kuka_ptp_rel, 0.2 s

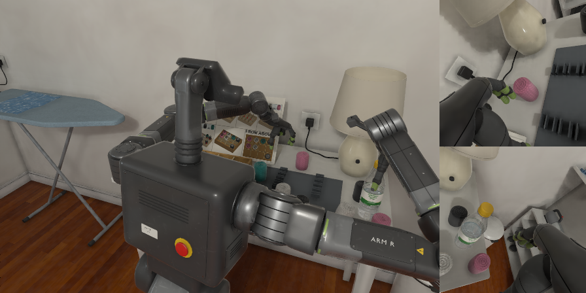R joints 65 82 -23 125 69 -105 61, 410 -415 233, 0 0 -100, 86 -50 0, 96, tips 15 -12 123, 21 106 124, 4 106 125, -13 107 122, -28 104 102. L joints 99 16 -83 70 76 -61 18, 647 -13 132, 0 -1 -100, -79 61 0, 74, tips 15 -2 125, 24 -91 125, 7 -91 125, -10 -41 66, -22 -39 59. Torso joints 182. Camera -417 -391 738, 74 47 -48, 52 -85 -4

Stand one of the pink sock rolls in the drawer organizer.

L: PTP_REL {A1 0.20, A2 -8.46, A3 -0.26, A4 -11.89, A5 -1.62, A6 0.28, A7 0.98}
L: GRIP(74.3)
